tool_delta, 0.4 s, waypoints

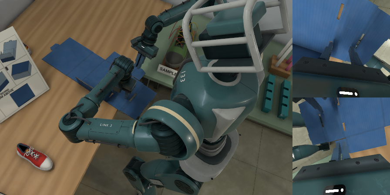R 92 963 809, -22 93 -30, -80 1 60, 6. L 20 1008 676, -2 100 5, 91 4 -42, 51. Base. Camera 1838, 11 83 55, 99 -13 0

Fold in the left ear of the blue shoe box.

R471471504499500501494 L493467510496496500514 B500500500
